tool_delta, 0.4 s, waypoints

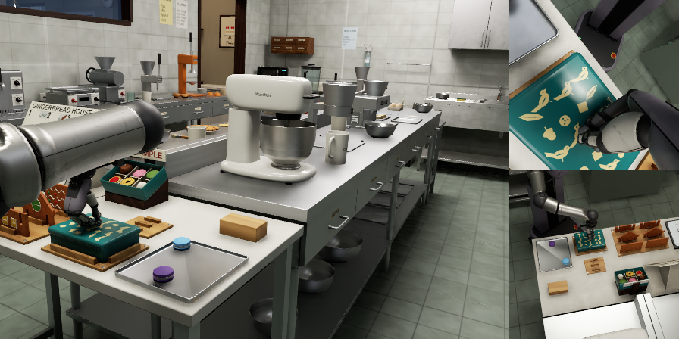R -351 380 951, 27 82 50, -39 57 -72, 0, tips 12 34 105, 17 40 104, 4 36 103, -11 38 102. Base. Camera 441, 1 25 97, 100 -4 0

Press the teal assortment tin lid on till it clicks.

R502489481500500500500t501507498i500499500m499504502r500504500 B500500500
